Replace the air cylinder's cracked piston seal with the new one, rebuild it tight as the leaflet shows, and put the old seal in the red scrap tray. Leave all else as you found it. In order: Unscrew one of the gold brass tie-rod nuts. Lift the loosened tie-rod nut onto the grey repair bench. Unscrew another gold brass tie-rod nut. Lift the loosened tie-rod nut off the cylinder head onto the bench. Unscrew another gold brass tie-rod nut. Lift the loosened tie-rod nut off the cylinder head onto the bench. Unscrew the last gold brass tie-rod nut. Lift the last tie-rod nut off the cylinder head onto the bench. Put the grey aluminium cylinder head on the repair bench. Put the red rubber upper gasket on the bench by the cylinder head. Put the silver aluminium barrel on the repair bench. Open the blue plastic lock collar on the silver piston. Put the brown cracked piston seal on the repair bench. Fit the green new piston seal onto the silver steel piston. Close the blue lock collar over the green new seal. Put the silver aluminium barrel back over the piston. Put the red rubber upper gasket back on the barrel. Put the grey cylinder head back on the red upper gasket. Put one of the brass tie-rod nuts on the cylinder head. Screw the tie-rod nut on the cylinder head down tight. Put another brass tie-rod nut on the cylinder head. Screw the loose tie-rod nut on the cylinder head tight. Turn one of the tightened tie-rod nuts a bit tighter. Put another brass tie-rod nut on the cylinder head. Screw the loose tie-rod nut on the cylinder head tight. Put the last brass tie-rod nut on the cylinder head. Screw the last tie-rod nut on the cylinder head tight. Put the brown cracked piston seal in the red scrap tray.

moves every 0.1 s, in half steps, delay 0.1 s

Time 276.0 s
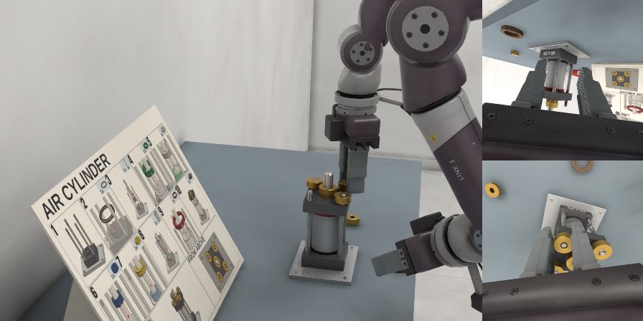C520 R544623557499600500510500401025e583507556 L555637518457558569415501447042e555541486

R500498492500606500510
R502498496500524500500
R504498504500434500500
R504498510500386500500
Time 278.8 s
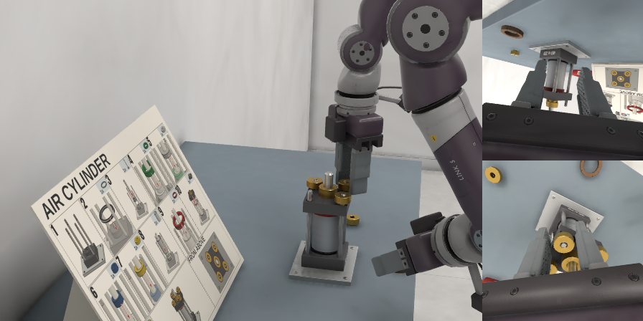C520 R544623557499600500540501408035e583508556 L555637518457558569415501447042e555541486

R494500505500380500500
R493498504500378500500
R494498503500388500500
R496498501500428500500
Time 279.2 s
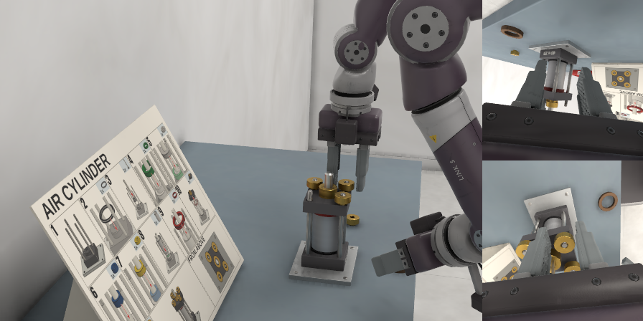C520 R542623559500600500598500482035e582508557 L555637518457558569415501447042e555541486

R500498500501472501500
hold
hold
R507498499500548500466
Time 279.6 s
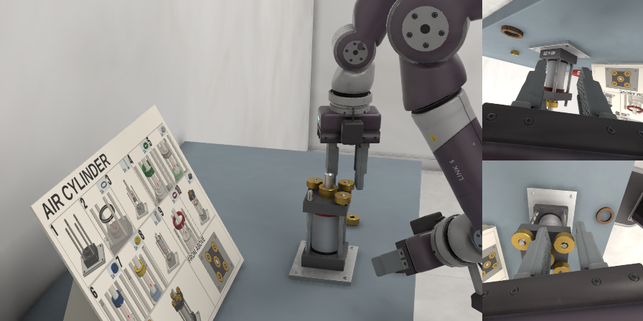C520 R542623559499600501600501503035e582509557 L555637518457558569415501447042e555541486

R510498499500596500500
R510498496500618500500
R510498493500618500500
R509498492500622500500
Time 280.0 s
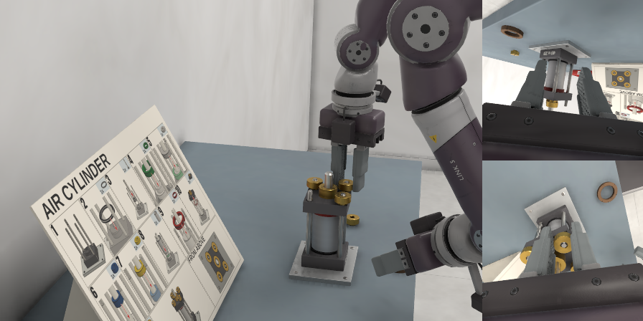C520 R543623558499600501581501442025e583508557 L556637518457558569415501447042e555541486

R507498490500620500500
R506498489500620500500
R503498489500620500500
R502498490500620500500
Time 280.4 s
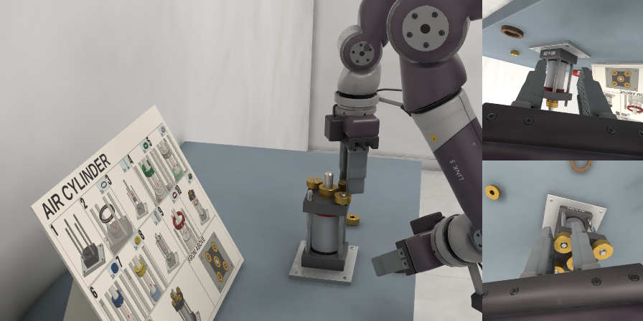C520 R544623557500600500509500400025e583508556 L555637518457558569415501447042e555541486

R502498490500604500510
R502498496500520500500
R504498504500434500500
R504498510500386500500
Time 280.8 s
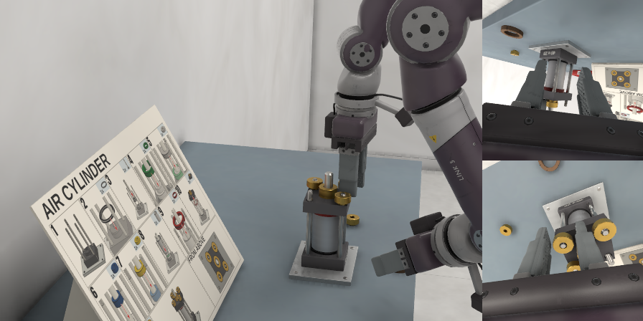C520 R544623555500600500468500405035e583508555 L555637518457558569415501447042e555541486

R502500511500376500500
R498500510500374500500
R497498508500374500500
R495498507500376500500
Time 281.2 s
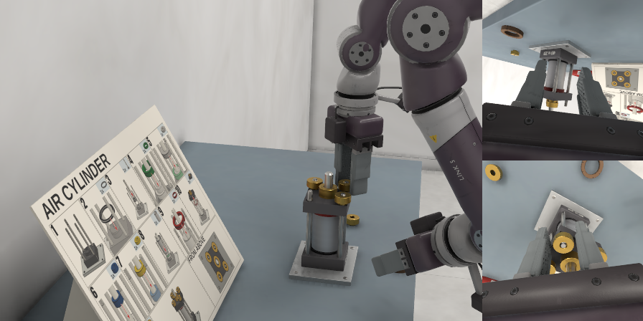C520 R544623557500600500553501415035e583508556 L555637518457558569415501447042e555541486

R494498508500376500500
R493498504500376500500
R493498501500394500466
R500498500500476500500
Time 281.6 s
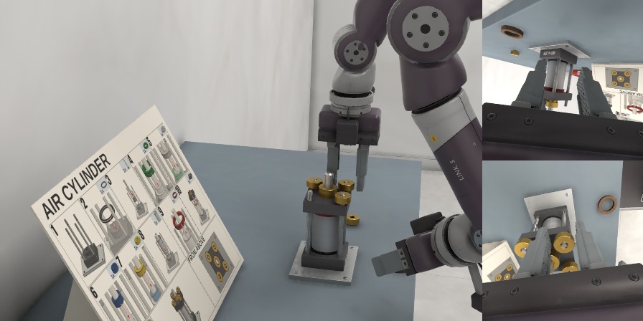C520 R542623559500600501599500487035e582509557 L555637518457558569415501447042e555541486

R508498500500566500500
R510498499501614501500
R510498496501624501500
R510498493501624501500
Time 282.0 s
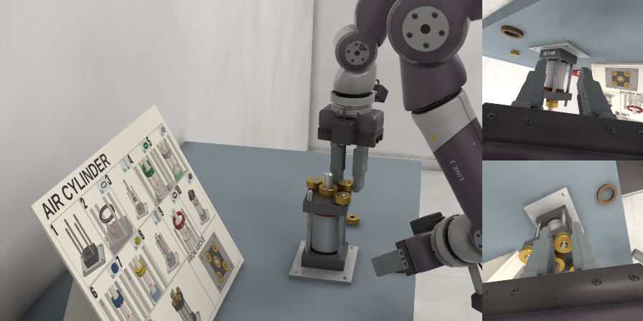C520 R543623558500600501590500455025e582509557 L555637518457558569415501447042e555541486

R509498492501624501500
R507498490500624500500
R505498490500622500500
R503498489500624500500
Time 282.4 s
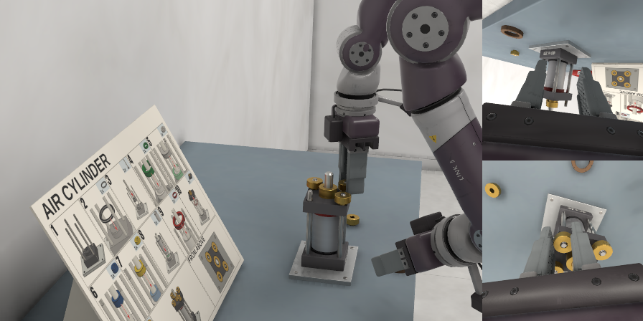C520 R544623557500600501510501401025e583508556 L555637518457558569415501447042e555541486

R502498490501606501510
R503498497500526500500
R506498503500434500500
R503498509500386500500
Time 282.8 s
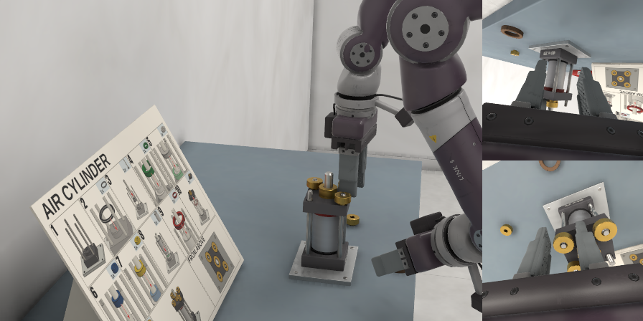C520 R544623555500600500461500408035e583508555 L555637518457558569415501447042e555541486

R501498510499374501500
R500500511500376500500
R498500510500374500500
R494498508500376500500
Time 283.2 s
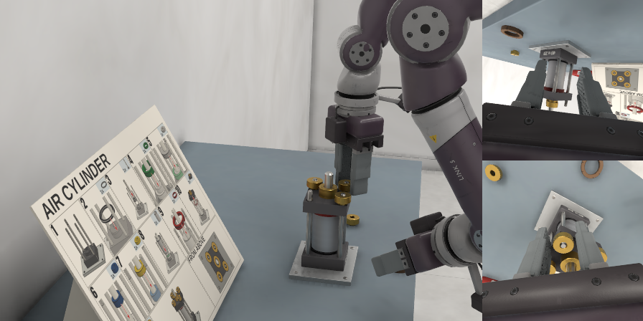C520 R544624557499600500543501410035e583508556 L555637518457558569415501447042e555541486

R493498507500376500500
R493498504500376500500
R493498501500392500465
R500498500500476500500
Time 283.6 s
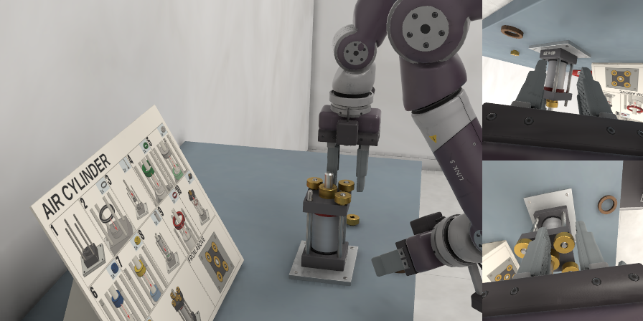C520 R542624559500600500599500488035e582509557 L555637518457558569415501447042e555541486

R507498499501568501500
R510498496501614501500
R512498495500622500500
R510498493500624500500
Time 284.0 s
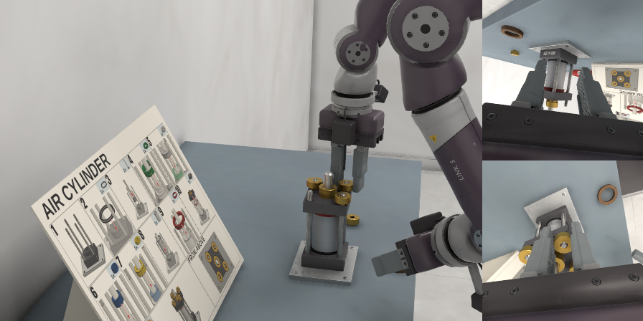C520 R543624558500600501584501446024e583509557 L555637518457558569415501447042e555541486

R509498492500622500500
R506498489500624500500
R503498489501624501500
R503498489501622501500
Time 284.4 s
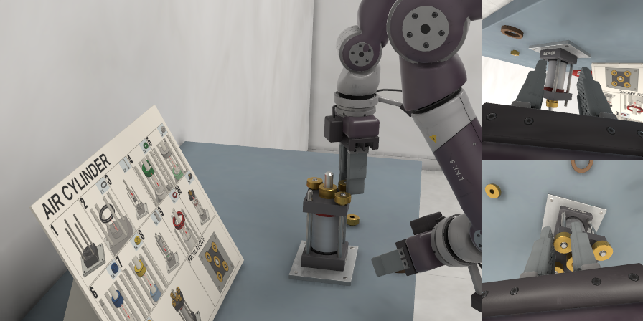C520 R544624557500600501521501402024e583508556 L555637518457558569415501447042e555541486

R502498490500606503510
R502498496499524501500
R504498504500436500500
R504498510500390500500
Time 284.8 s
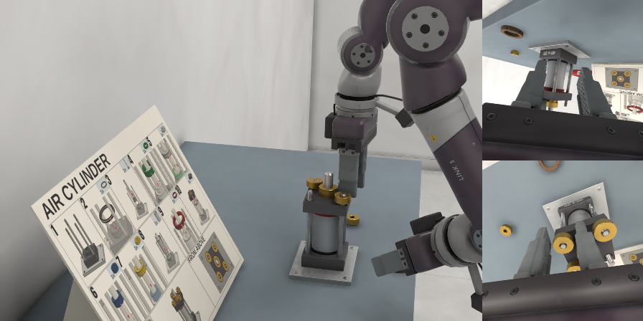C520 R544624555500600500461500408034e583508555 L555637518457558569415501447042e555541486

R502498511500380500500
R498498510499380499500
R497500508499378499500
R495500507500378500500
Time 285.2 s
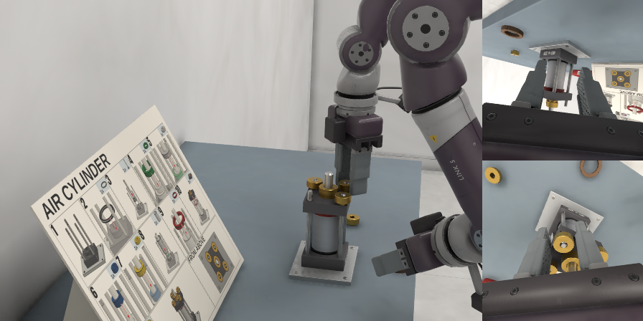C520 R544624557500600500550500413034e583508556 L555637518457558569415501447042e555541486

R495498507499380501500
R493498504499380501500
R491498503500388500500
R496498501501428501500
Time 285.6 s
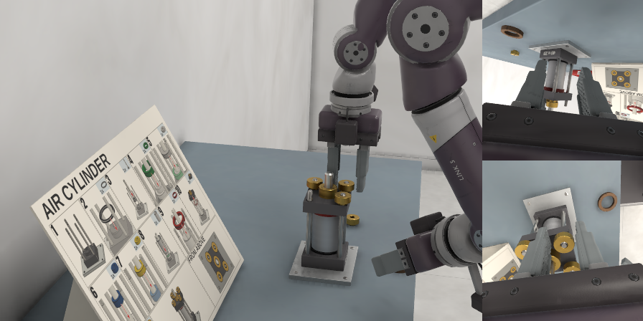C520 R542624559500600500598500482034e582509557 L556637518457558569415501447042e555541486

hold
hold
R503498500500500500500
hold
hold
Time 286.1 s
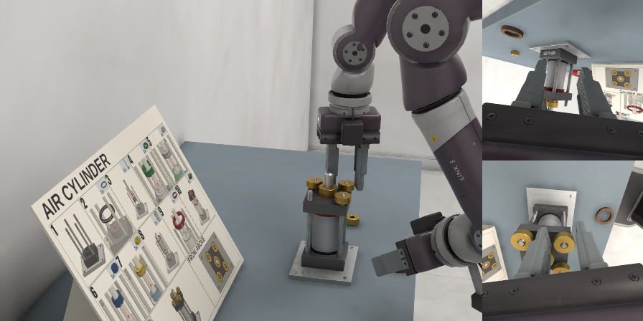C520 R542624559500600500600500504034e582509557 L556637518457558569415501447042e555541486

R506498500500550500466
R510498499500598500500
R510498496501620501500
R509498495501620501500
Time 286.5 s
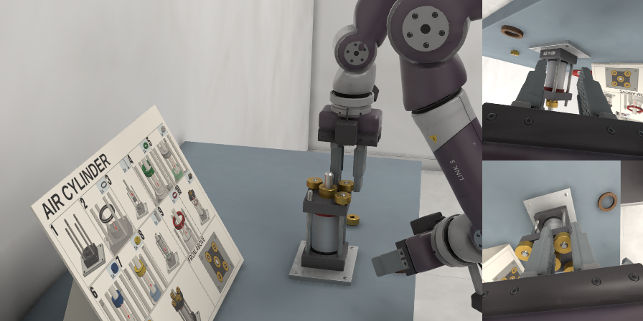C520 R543624559500600500592500461025e582509557 L556637518457558569415501447042e555541486

R509498492501622501500
R507500490500620500500
R505500490500618500500
R503500489500620500500
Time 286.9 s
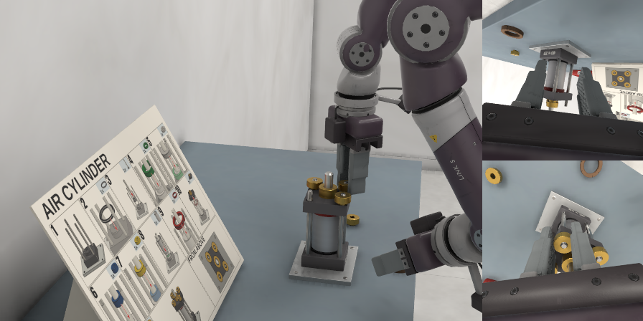C520 R544624557500600501530501405024e583508556 L556637518457558569415501447042e555541486

R500500489500620500500
R499500490501604501510
R500500497500524500500
R500498503500434500500
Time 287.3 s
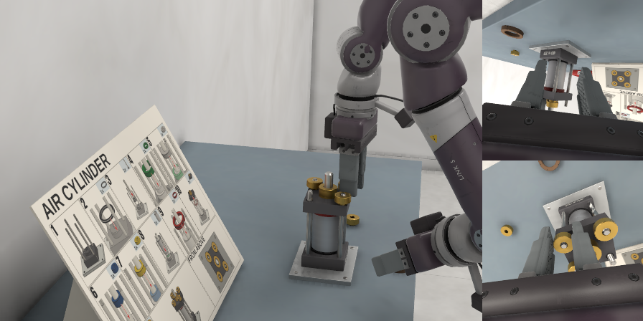C520 R544624555500600501456501410035e583508555 L556637518457558569415501447042e555541486

R500498508500386500500
R498498507500376500500
R497498506499376499500
R496498504499374499500
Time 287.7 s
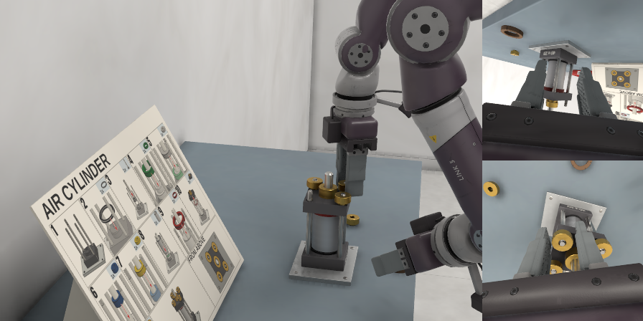C520 R543624557500600501532501405034e583509555 L555637518457558569415501447042e555541486

R496498501500376500500
R496498498500392500466
R499498499500476500500
R503500500500566500500
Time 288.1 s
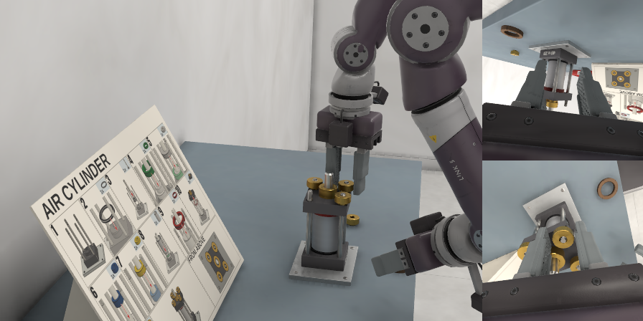C520 R542624557500600501588500452034e582509555 L555637518457558569415501447042e555541486

R503500500501614501500
R503500500501624501500
R503500497501624501500
R503498497501618501500
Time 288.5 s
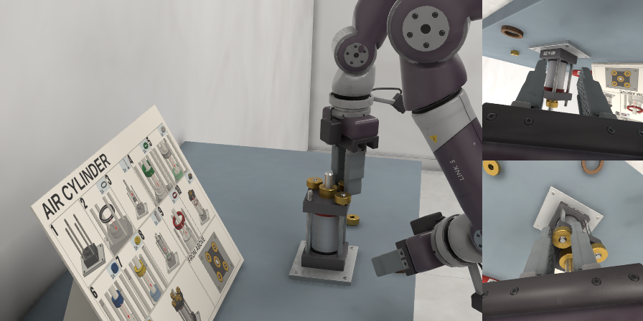C520 R542624557500600501544501410025e582509555 L555637518457558569415501447042e555541486

R504498499500576500500
R504498499499532501500
hold
hold
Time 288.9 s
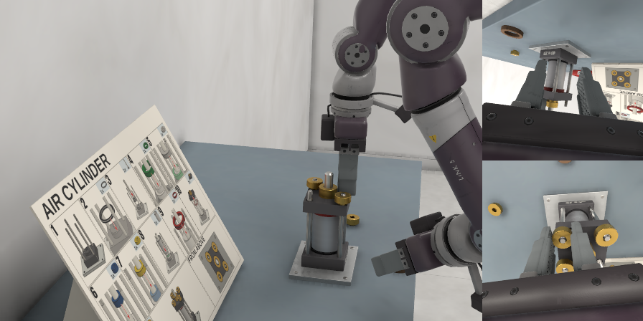C520 R542624556499600500489500401025e582509555 L555637518457558569415501447042e555541486

R503498500500452500510
R503498500500402500500
R501498501500378500500
R501498501501378499500
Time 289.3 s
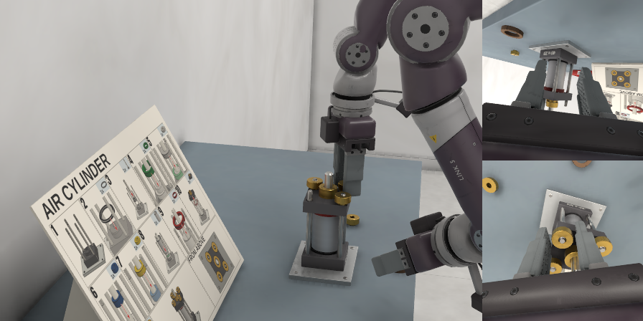C520 R542624556499600500523501403035e582509555 L555637518457558569415501447042e555541486

R501498501501376499500
R500498500500394500466
R501498501500476500500
R503498500500564500500
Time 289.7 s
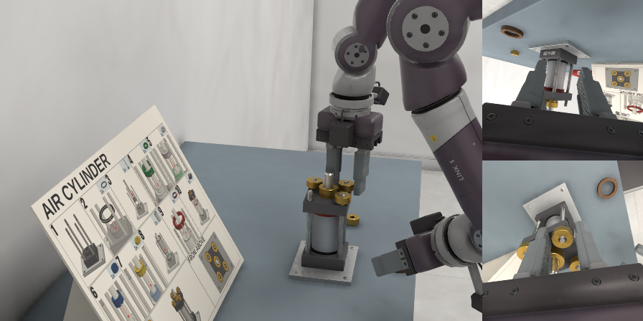C520 R542624557499600501589501455025e582509555 L555637518457558569415501447042e555541486

R503498500500612500500
R504498499500624500500
R503498497501626501500
R503498497501618501500
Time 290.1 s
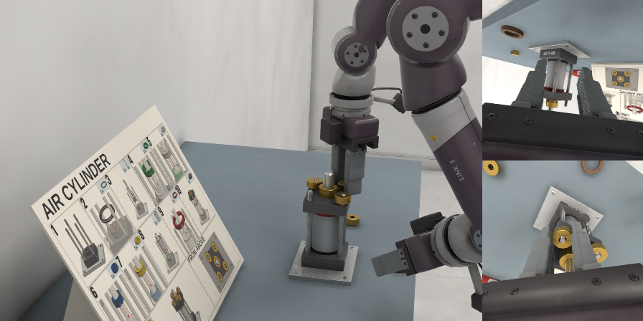C520 R542624557500600501533501406025e582509555 L555637518457558569415501447042e555541486

R503498497500576500500
hold
hold
hold
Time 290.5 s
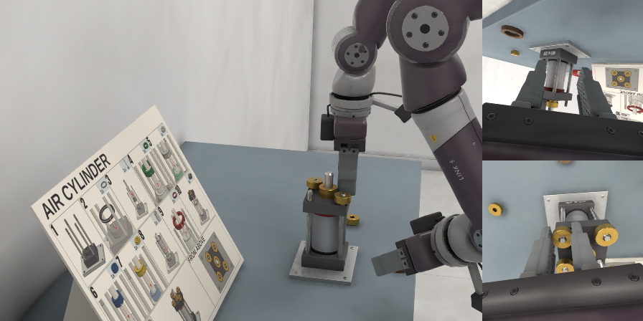C520 R542624556500600501489501401025e582509555 L555637518457558569415501447042e555541486

R503498500500452500510
R503498500500402500500
R501498501499380499500
R501500501499376499500
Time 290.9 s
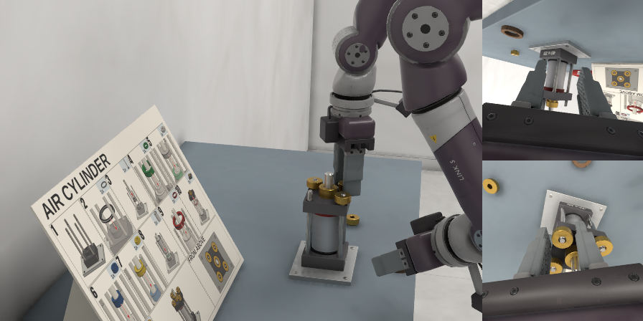C520 R542624556500600501533501406035e582509555 L556637518457558569415501447042e555541486

R501500501499378501500
R501498501499392501465
R501496501500474500500
R503498500500566500500
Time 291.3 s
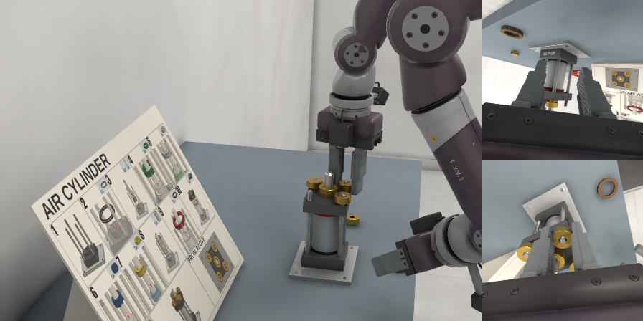C520 R542624557500600500590500456025e582509556 L555637518457558569415501447042e555541486

R501498499501614501500
R503498497501622501500
R503498497500624500500
R504498499500618500500
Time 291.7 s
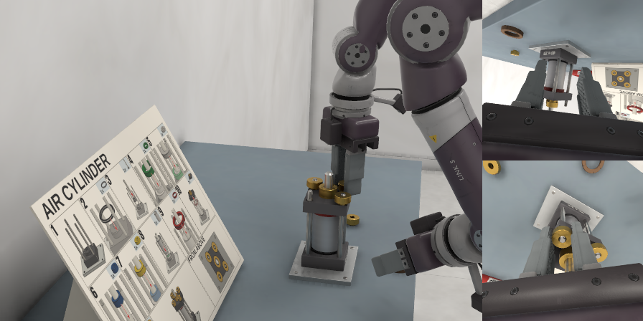C520 R542624556499600501544501410026e582509555 L555637518457558569415501447042e555541486

R504498499500576500500
R504498499500532500500
hold
hold
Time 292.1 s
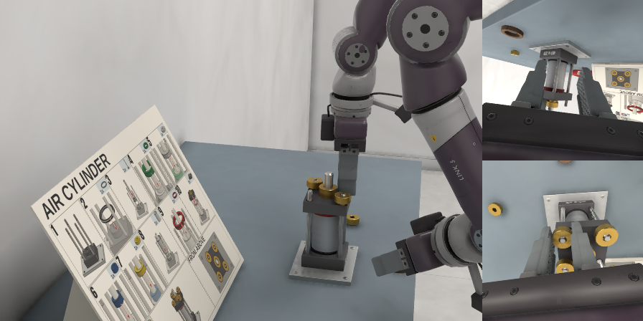C520 R542624556500600501489501401025e582509555 L556637518457558569415501447042e555541486

R503498500500452500510
R503498500500402500500
R501498501500380500500
R501498501499378499500
